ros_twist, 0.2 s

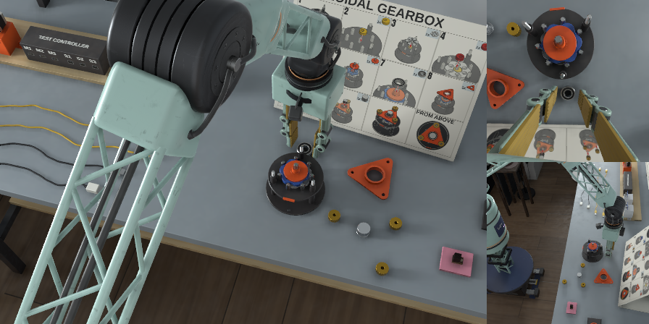R 894 -181 41, 0 0 -100, 22 97 0, 50. Camera 158 -328 1204, 48 19 -86, 29 -96 -6

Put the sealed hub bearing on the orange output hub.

twist: {linear: {x: 0.001, y: 0.000, z: -0.050}, angular: {x: 0.00, y: 0.00, z: 0.00}}
gripper: {position: 0.050}
